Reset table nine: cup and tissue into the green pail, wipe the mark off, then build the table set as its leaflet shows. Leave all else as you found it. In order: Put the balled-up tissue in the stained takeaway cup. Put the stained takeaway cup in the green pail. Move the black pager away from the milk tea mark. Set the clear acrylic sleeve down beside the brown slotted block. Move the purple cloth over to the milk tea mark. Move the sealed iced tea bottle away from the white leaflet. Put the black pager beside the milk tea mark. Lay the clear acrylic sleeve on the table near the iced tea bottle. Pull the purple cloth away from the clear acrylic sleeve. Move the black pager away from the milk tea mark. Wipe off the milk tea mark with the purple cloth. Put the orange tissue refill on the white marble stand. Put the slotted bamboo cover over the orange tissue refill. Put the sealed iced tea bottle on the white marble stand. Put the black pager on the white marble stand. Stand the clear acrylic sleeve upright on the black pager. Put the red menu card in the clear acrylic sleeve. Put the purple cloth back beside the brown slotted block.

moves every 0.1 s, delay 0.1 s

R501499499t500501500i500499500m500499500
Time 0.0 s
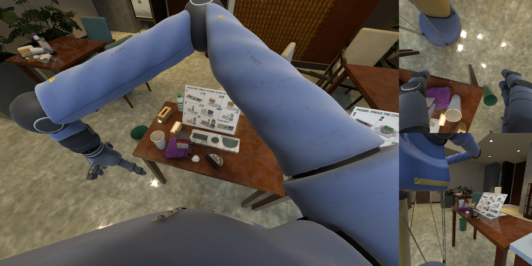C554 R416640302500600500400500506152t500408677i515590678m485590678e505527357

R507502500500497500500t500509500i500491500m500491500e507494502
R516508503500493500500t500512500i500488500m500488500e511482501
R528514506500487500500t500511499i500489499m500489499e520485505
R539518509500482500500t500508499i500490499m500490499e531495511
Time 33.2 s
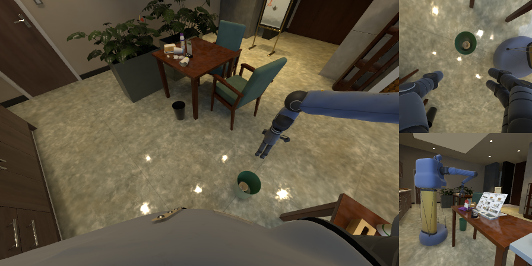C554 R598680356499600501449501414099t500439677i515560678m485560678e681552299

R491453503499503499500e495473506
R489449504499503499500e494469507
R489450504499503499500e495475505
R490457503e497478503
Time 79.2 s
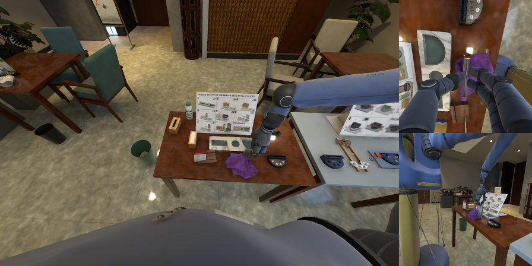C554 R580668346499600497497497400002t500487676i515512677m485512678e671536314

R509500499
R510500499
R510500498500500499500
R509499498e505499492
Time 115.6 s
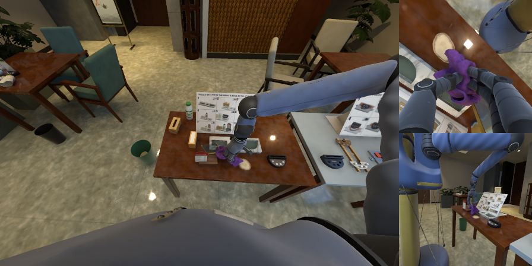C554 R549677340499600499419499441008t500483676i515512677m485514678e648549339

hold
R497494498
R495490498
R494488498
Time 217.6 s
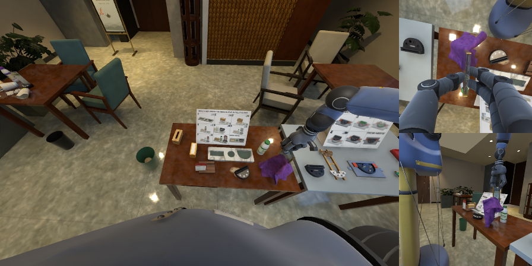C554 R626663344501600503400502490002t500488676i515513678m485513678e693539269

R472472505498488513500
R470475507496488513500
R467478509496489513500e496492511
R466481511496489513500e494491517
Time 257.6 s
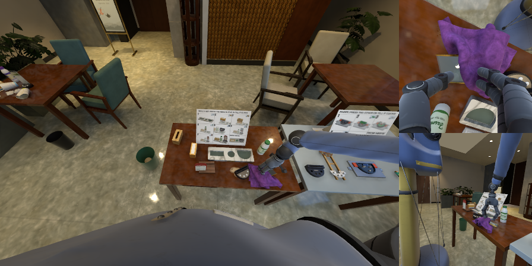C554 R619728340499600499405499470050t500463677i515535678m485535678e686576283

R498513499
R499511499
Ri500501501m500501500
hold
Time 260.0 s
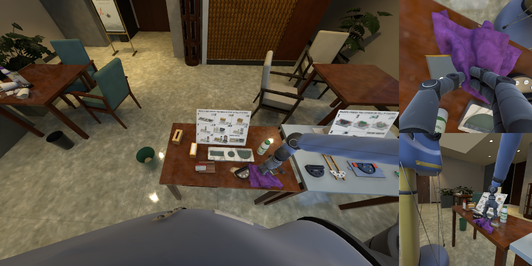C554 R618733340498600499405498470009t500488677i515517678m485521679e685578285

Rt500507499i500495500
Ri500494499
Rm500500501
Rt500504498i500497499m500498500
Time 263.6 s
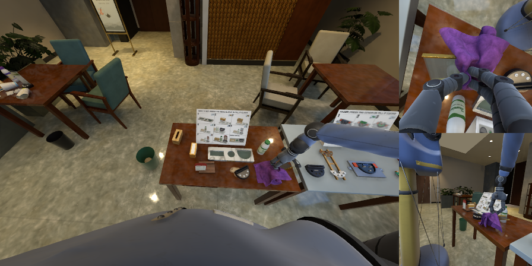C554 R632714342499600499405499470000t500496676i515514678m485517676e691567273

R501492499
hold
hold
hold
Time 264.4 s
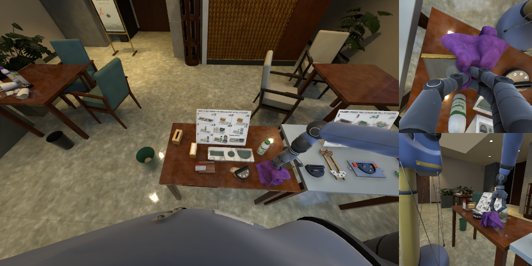C554 R633711342499600499405499470000t500496676i515514678m485517676e691566272

hold
hold
hold
hold
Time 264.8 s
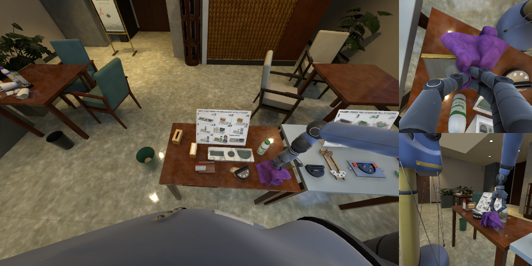C554 R633711342499600499405499470000t500496676i515514678m485517676e691566272

hold
hold
hold
hold
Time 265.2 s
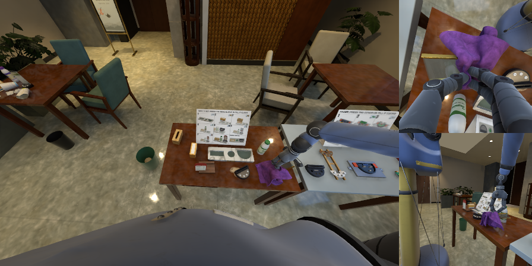C554 R633711342499600499405499470000t500496676i515514678m485517676e691566272

hold
hold
hold
hold
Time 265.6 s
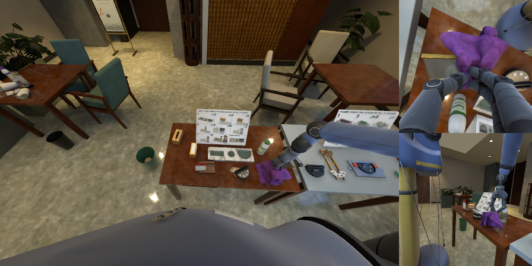C554 R633711342499600499405499470000t500496676i515514678m485517676e691566272

hold
hold
hold
R499498498504497497500
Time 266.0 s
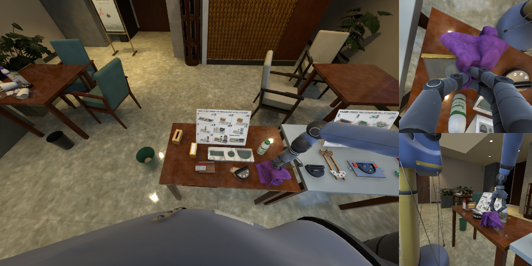C554 R633711342499600499405499470000t500496676i515514678m485517676e691566272

R499498498509493494500
R498498497510491493500
R498499497510491494500
R498500497510491494500
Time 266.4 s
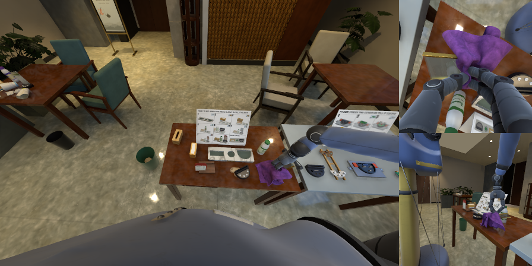C554 R633711342506599511409510461000t500496676i515514678m485516676e692566268

R498499497511491493500e504499484
R498499497511491493500
R498499497510491494500
R498499496510491494500
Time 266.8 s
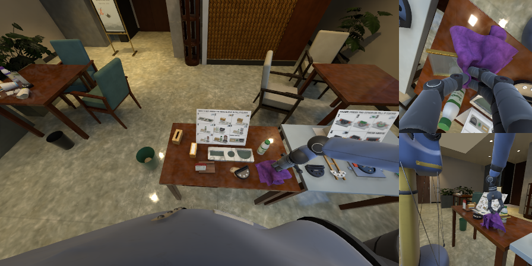C554 R633711342514595527416525452000t500496676i515514678m485516676e694566263

R498499497511491494500
R498499497511491494500
R499500497511491494500
R499500497511491494500
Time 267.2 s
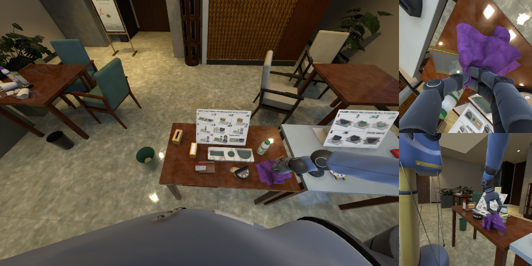C554 R633712342518589542426540446000t500496676i515514678m485516676e695567255

R499499497511490494500
R499500497511490494500
R499500497511491493500
R500500497511491493500e499513492
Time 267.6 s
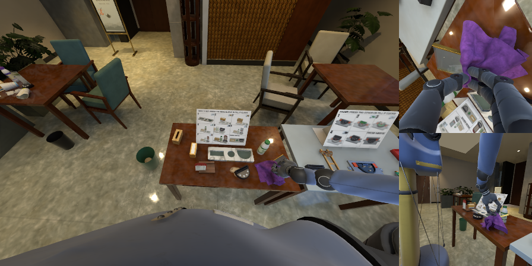C553 R633712341519580557438554444000t500496676i515514678m485516676e696569249

R500500498511490494500
R500500497512490494500
R499500498512491493500e496521501
R499500498512491493500
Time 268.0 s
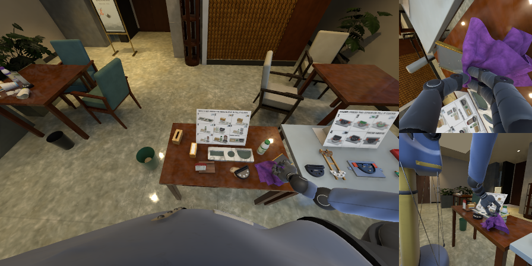C553 R633713341517571568449566444000t500496676i515514678m485515676e695574247

R499500497511491494500
R499499498507494496500
hold
R498499499502500499500
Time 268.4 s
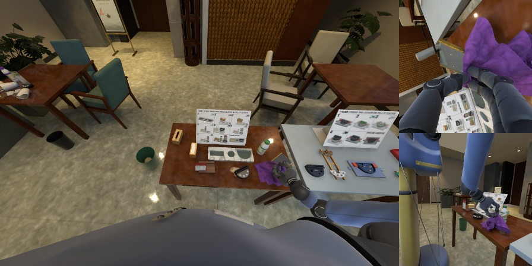C553 R633713341514560579462577449000t500496676i515514678m485515676e694581248

R498498499
hold
hold
hold
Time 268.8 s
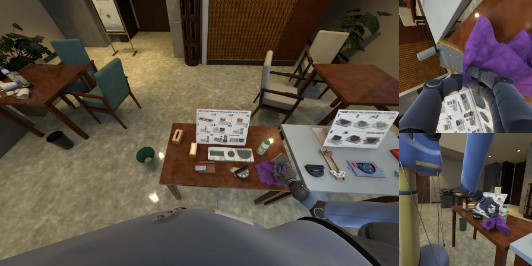C553 R633713341515559579462577450000t500496676i515514678m485515676e694582248

hold
R499499499503498496500
R499499498506495492500
R499500497508494491500
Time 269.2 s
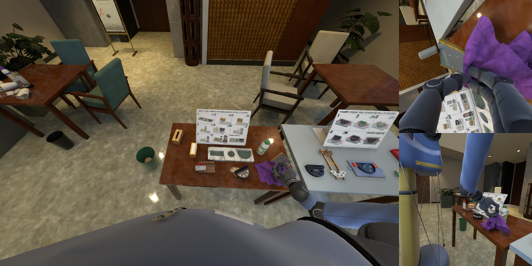C553 R633713341515556581466580451000t500496676i515514678m485515676e693583249

R501500497508495490500
R500500497508495490500e494522499
R499500498508495491500e494522493
R500500497508495491500e494521492
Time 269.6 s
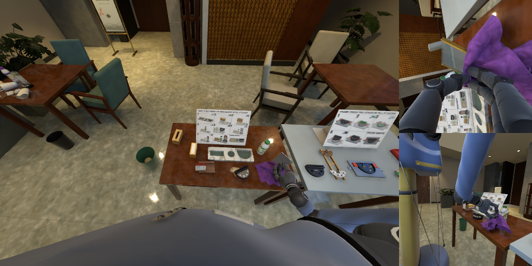C554 R634713340515545588481589458000t500496676i515514678m485515676e691591250

R500499497508495491500e494520492
R499499497508495491500e494520491
R500500498508495490500e494519490
R500500498508495490500e493519490
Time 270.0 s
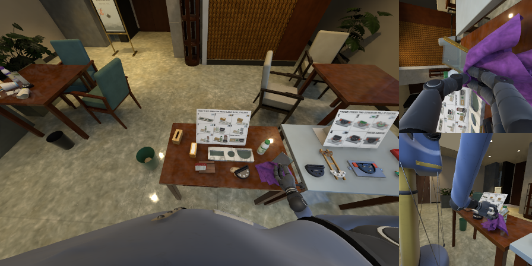C553 R634713340513533593496594467000t500496676i515514678m485515676e688599247

R500500498508495491500e494517489
R500500498508495491500e494516489
R500499498507495491500e494515489
R499499498505497495500
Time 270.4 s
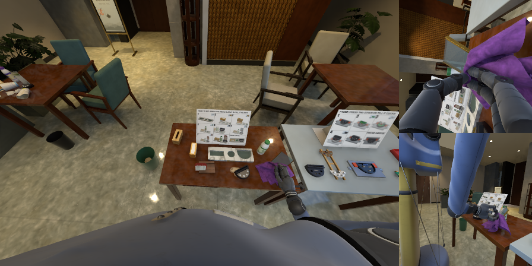C553 R635714340510521597512597478000t500496676i515514678m485515676e686607242

hold
hold
R499498500500500499500
R499498499
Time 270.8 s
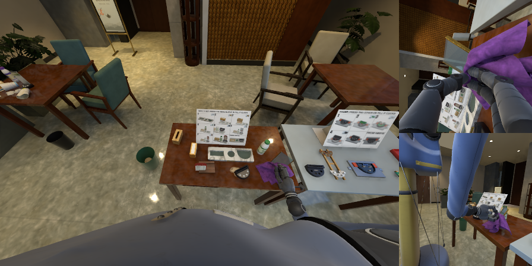C553 R635714339509518598515597481000t500496676i515514678m485515676e685609240

hold
hold
hold
hold
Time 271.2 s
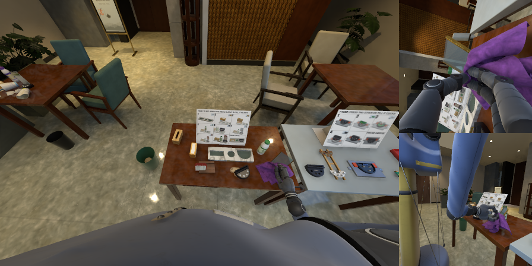C553 R635714339509518598515597481000t500496676i515514678m485515676e685609240

hold
hold
hold
hold
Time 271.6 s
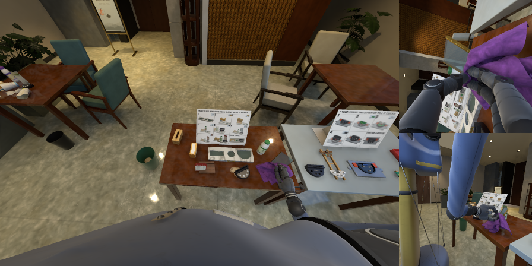C553 R635714339509518598515597481000t500496676i515514678m485515676e685609240

R500498500498501503500
R501497500495502506500e506488492
R501496500493503508500
R500496499491504511500e510477491
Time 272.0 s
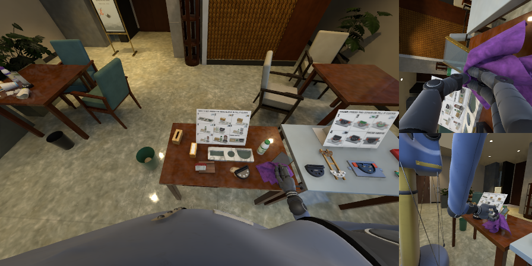C553 R635713340510522597510597477000t500496676i515514678m485515676e686607239

R501495500489505513500
R501494500488505513500
R502494501488505513500
R503494501488505514500
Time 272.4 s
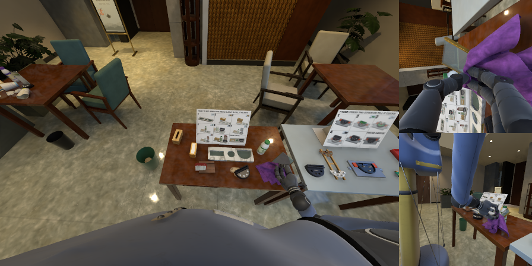C553 R636713340511541591488591461000t500496676i515514678m485516676e690596236

R502495500488505514500
R502495501488505514500
R502495501488505514500
R502494501487504514500
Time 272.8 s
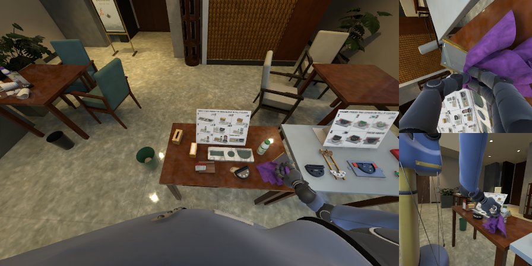C553 R637712341508557581466578448000t500496676i515514678m485516676e694582234

R503495501487504514500
R503495501488505514500
R503495501488505514500
R503495502487505514500
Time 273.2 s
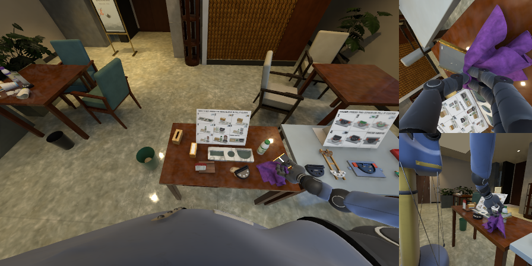C553 R638711341501572570447559440000t500497675i515513678m485517676e697569231

R503495502487505515500
R503495502487505515500
R505494502487505514500
R506492503488505514500
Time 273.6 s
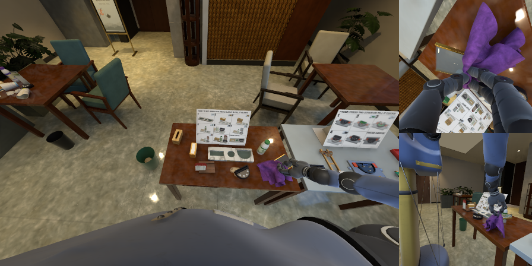C553 R640710341491581558433538436000t500497675i515513678m485517676e698562230

R509491505488505514500
R512488508487505515500
R514486509488505515500
R516485509488505514500
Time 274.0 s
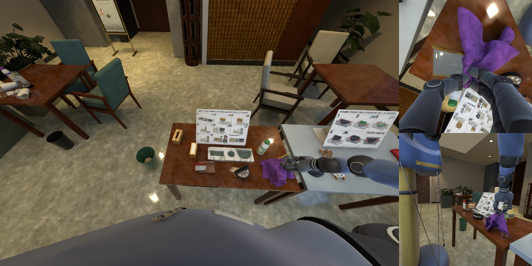C553 R644706343475587542422508438000t500497675i515513678m485517676e698560230

R517485510488505514500
R517485510488505514500
R517485511488505514500
R517485511488505514500
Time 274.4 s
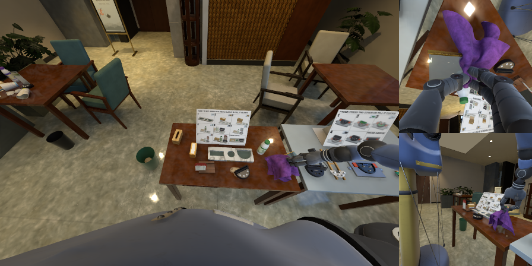C553 R652700347460587529418481446000t500497675i515513678m485517677e698560232

R516486510489505513500
R513488508490504512500
R510490506493503509500
R505493503495502506500
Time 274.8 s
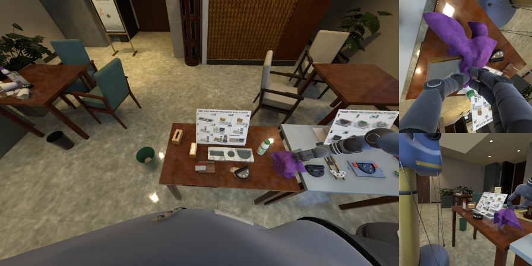C554 R659695351446582519421458456000t500497675i515513678m485517677e697564238

R502496501
hold
hold
hold
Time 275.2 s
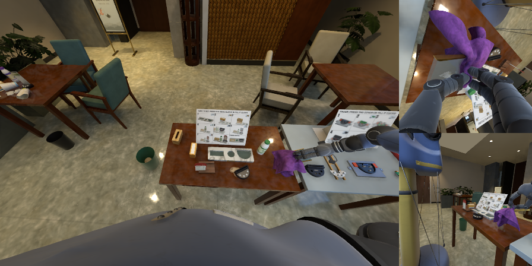C554 R660694351443581517422454459000t500497675i515514678m485517677e697566240

hold
hold
hold
hold
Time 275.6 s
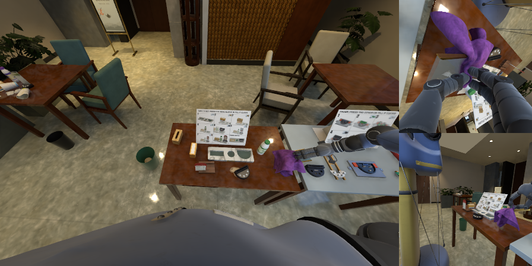C554 R660694351443581517422454459000t500497675i515514678m485517677e697566241

hold
hold
hold
hold
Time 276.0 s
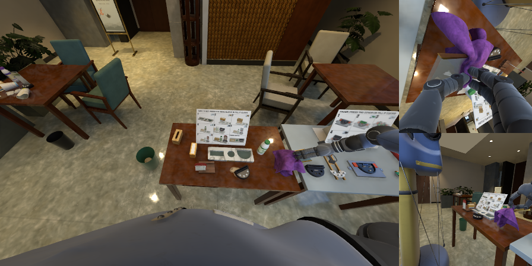C554 R660694351443581517422454459000t500497675i515514678m485517677e697566241

hold
hold
hold
hold
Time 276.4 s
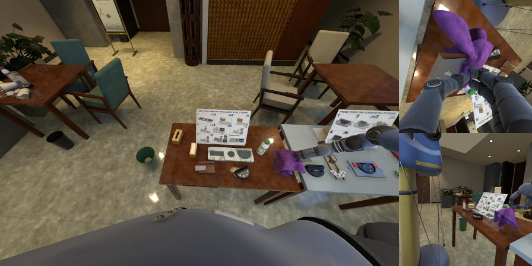C554 R660694351443581517422454459000t500497675i515514678m485517677e697566241

hold
hold
hold
hold
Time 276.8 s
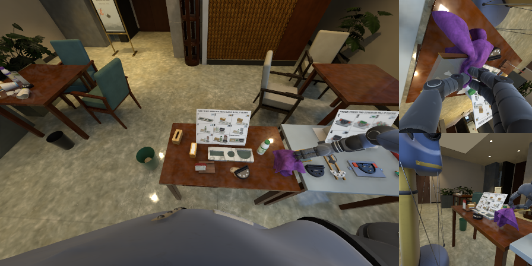C554 R660694351443581517422454459000t500497675i515514678m485517677e697566241

hold
hold
hold
hold
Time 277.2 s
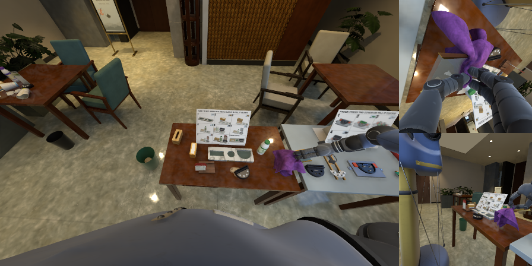C554 R660694351443581517422454459000t500497675i515514678m485517677e697566241

hold
hold
hold
hold
